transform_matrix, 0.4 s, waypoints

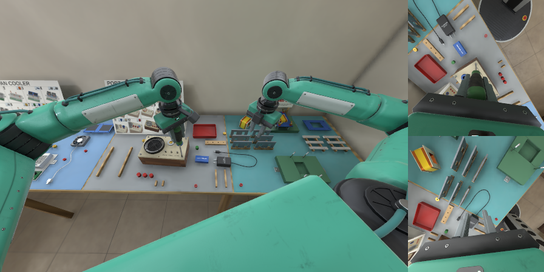R 424 -373 188, 0 0 -100, -94 -34 0, 30. L 479 -52 224, 0 -1 -100, -38 92 -1, 29. Base. Head -20 49. Camera 127 -29 613, 62 -23 -75, -34 -94 0
right matrix: 0.339 -0.941 -0.004 0.424 -0.941 -0.339 0.004 -0.373 -0.005 0.003 -1.000 0.188; gripper: 0.030
left matrix: -0.924 -0.382 0.002 0.479 -0.382 0.924 -0.006 -0.052 0.000 -0.006 -1.000 0.224; gripper: 0.029
base: 0.000 0.000 0.000
head: -0.351 0.849

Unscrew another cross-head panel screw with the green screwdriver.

right matrix: 0.334 -0.943 -0.008 0.424 -0.943 -0.334 0.012 -0.373 -0.014 0.003 -1.000 0.187
left matrix: -0.232 -0.973 0.006 0.481 -0.973 0.232 -0.016 -0.053 0.014 -0.010 -1.000 0.220; gripper: 0.000
base: 0.000 -0.001 0.000
head: -0.352 0.849
